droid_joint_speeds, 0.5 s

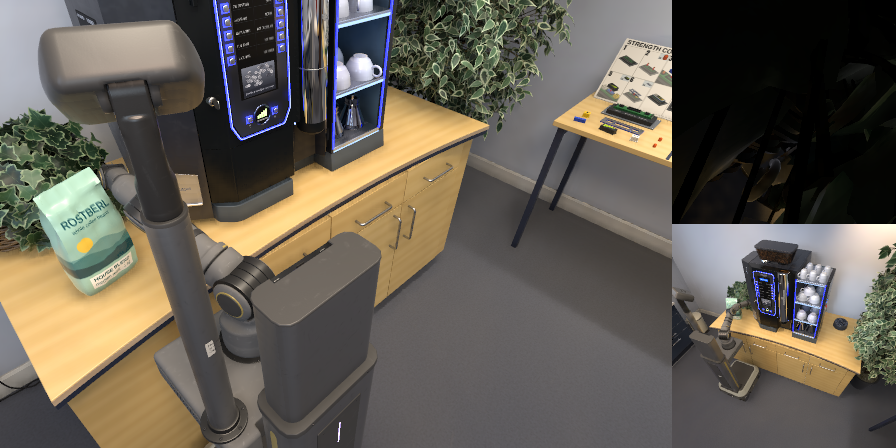R joints -17 63 -31 53 39 7 -10, 779 14 897, 43 -6 -90, 89 -12 44, 40, tips 13 13 104, 18 65 106, 3 66 105. Torso joints 482. Base. Camera -465 303 1667, 52 -56 -64, -71 -70 3

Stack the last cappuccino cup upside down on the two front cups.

[0.35, -0.14, 0.64, 0.07, -0.14, -0.11, -0.47, 0.51, 0.000, 0.000, 0.000, 0.000, 0.000, 0.000, 0.000, 0.000, 0.000, 0.000, 0.000, 0.000, 0.000]
